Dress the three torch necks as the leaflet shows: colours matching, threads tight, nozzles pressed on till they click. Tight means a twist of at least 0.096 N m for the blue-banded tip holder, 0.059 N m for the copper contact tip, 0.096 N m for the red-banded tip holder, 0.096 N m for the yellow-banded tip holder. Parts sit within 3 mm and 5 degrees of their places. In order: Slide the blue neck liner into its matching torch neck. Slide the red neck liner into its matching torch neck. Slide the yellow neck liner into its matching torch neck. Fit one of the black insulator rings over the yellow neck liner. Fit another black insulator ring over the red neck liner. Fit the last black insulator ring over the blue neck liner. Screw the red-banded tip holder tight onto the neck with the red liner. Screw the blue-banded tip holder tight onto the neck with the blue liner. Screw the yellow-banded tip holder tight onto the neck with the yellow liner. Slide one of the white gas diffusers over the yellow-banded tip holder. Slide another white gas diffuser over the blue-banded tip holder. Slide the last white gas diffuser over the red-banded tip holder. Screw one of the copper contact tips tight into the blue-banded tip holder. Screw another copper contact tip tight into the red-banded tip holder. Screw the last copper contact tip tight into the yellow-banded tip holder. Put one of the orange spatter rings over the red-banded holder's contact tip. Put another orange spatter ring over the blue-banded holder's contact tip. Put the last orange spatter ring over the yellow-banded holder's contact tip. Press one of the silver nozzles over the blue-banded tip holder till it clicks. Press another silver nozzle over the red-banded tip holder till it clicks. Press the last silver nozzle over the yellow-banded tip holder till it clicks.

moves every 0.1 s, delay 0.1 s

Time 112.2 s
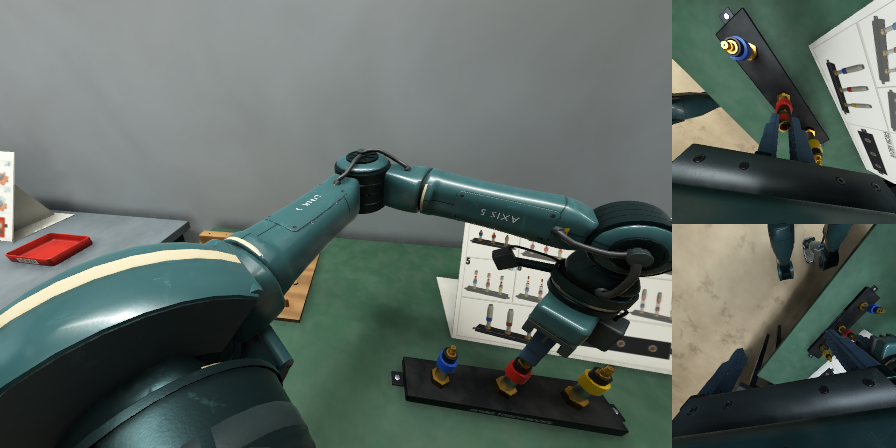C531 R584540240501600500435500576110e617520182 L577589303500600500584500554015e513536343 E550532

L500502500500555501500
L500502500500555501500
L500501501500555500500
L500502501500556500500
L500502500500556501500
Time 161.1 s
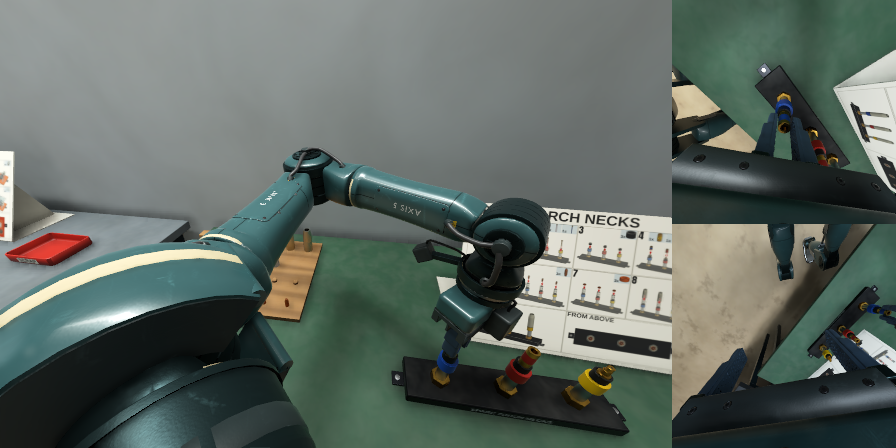C531 R584540240501600500435500576110e617521183 L550590307500600500585500553016e490538353 E550532

hold
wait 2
L500500500500523500500
L500500500500546500500
L500500500500556500500
L500500500500556500500e500500500
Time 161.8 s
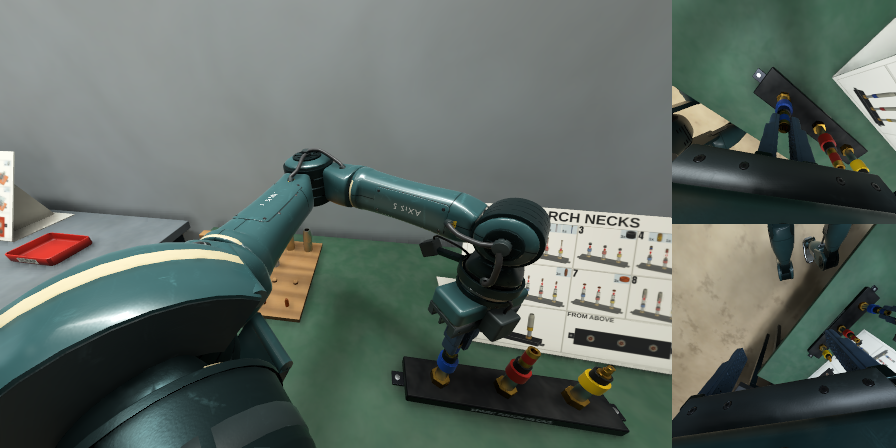C531 R584540240501600500435500576110e617521183 L550590307500600499597500524015e490539353 E550532

L500500500500556500500
L500500500500556500500
L500500500500557500500
L500500500500556500500
L500500500500557500500
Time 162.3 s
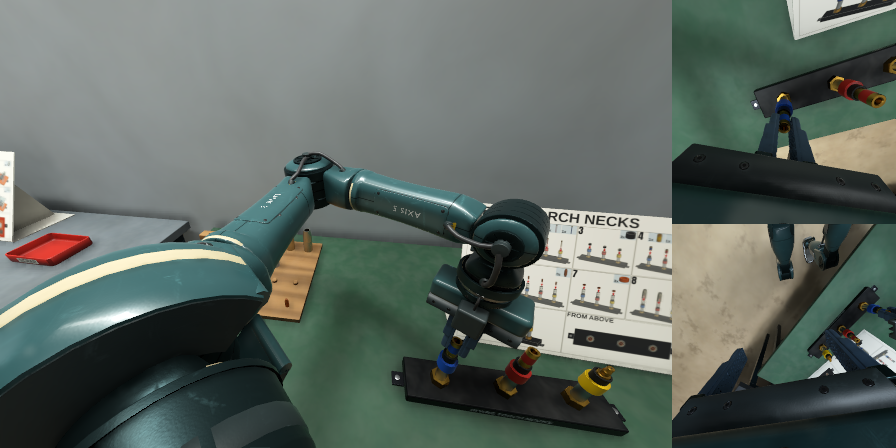C531 R584540240501600500435500576110e617521182 L550591307500600500564500423015e491541353 E550532

L500500500500557500500
L500500500500556500500e500501500
L500500499500556500500
L500500499500556500500
L500500499500557500500
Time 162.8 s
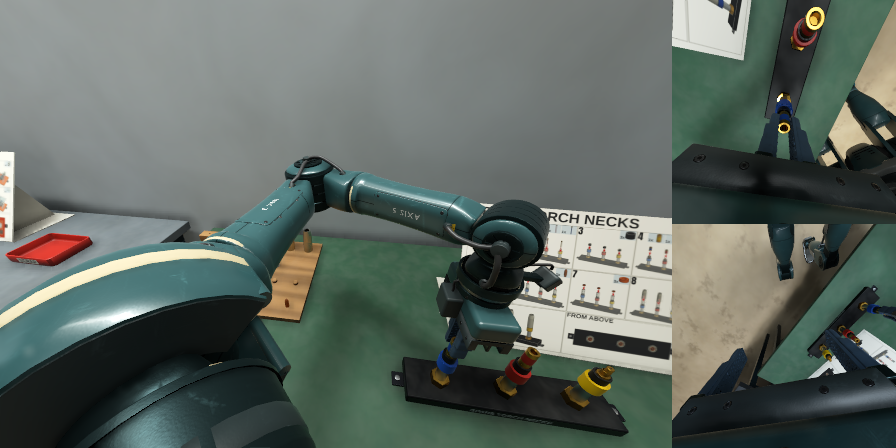C531 R584540240501600500435500576110e617521182 L550591307500600500478500403015e491542353 E550532

L500500499501557500500
L500500499501557500500
L500500499500557500500e501499499
L500500499500556500500
L500500499500556501500
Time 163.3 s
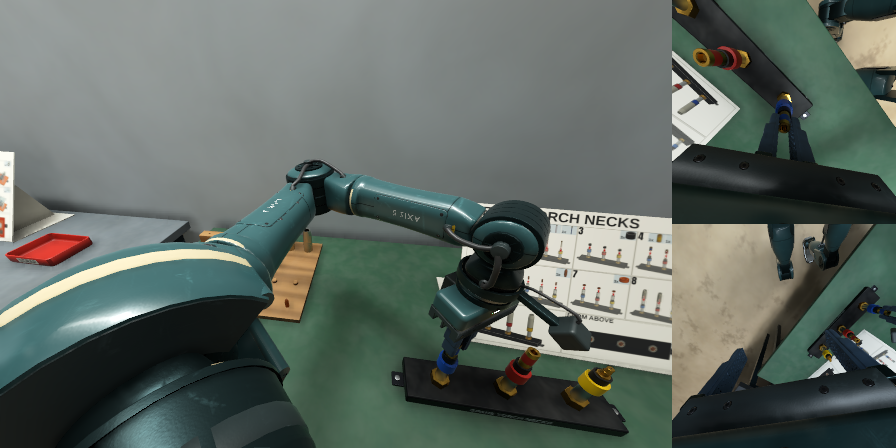C531 R584540240501600500435500576110e617521182 L550591307500600500405500469015e491543353 E550532

L500500499500557501500
L500500499500557500500
L500500499500557500500
L500500499500557501500e502499499
L500500499500556501500
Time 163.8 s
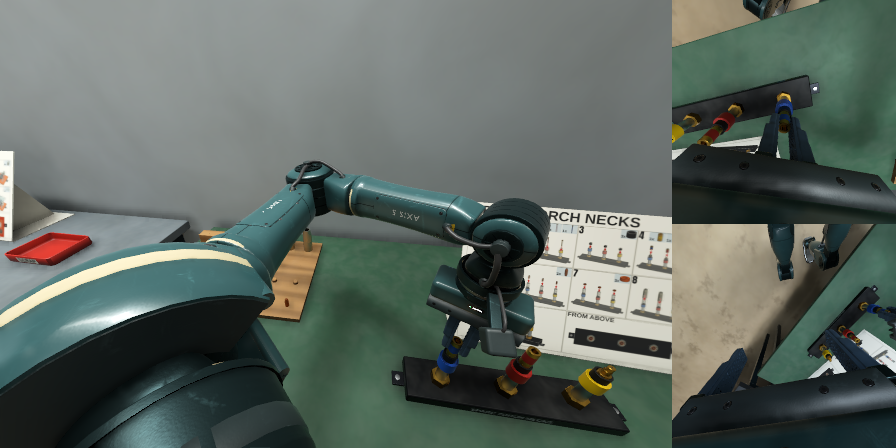C531 R584540240501600500435500576110e617520182 L550590307500600500431500572015e491544353 E550532

L500500499500556500500
L500500499500556500500
L500500499501557501500
L500500499501554500514
L500500499500535500508
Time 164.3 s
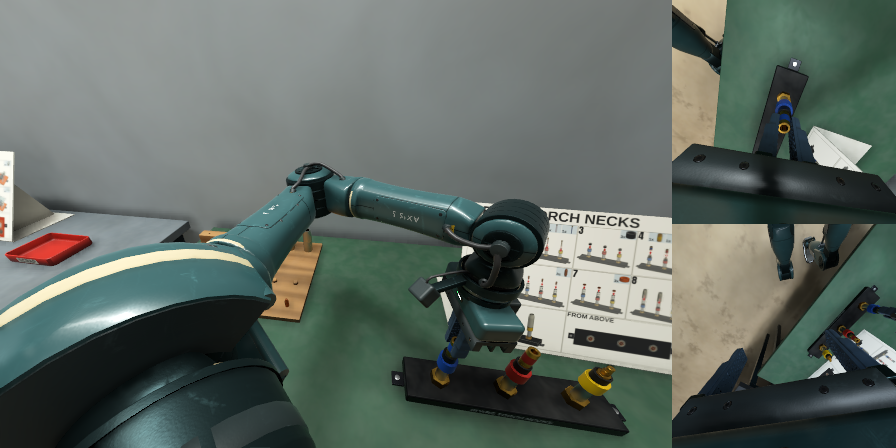C531 R584540240501600500435500576110e617521182 L550591307500600500514500599015e491545353 E550532

hold
hold
hold
hold
L500500501500478500500
L500500501500455500500e500495500
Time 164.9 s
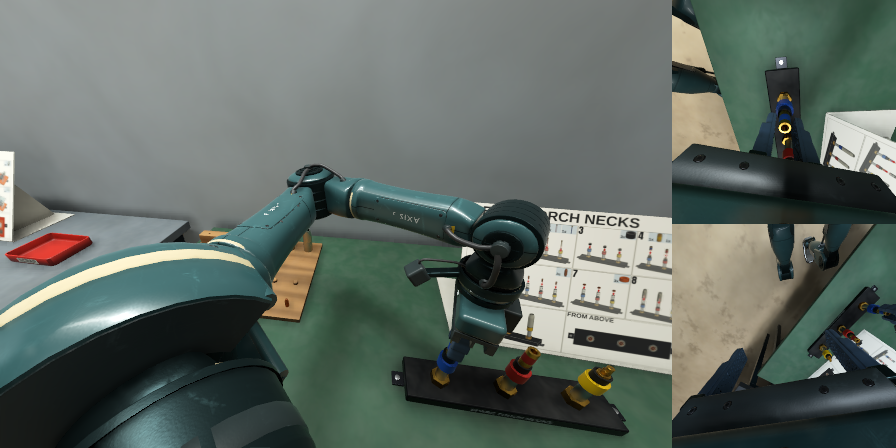C531 R584540240501600500435500576110e617521183 L550591306500600500544500590023e491546353 E550532

L500500500500444500500
L500500500500444500500
L500500500500444500500
L500500500500444500500
L500500500500444499500
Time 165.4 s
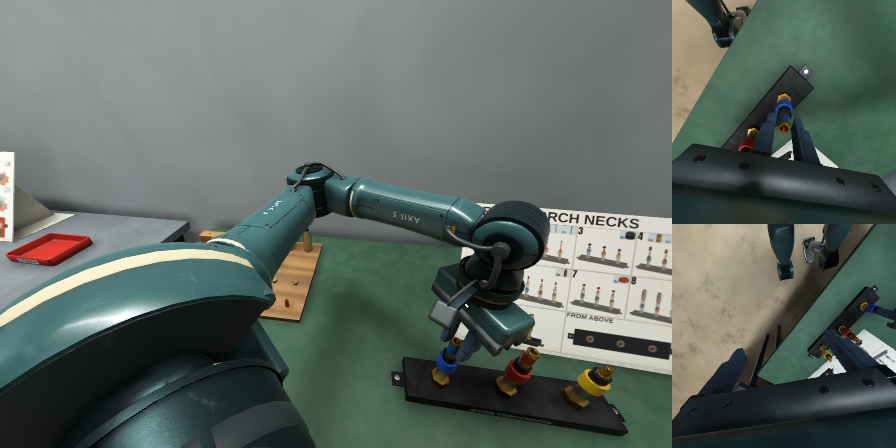C531 R584541240501600500435500576110e617521182 L550591307500600500456500590023e491545353 E550532

L500500500500444499500e500495499
L500500500500444500500
L500499500500444500500
L499500500500444500500
L499500500500444499500
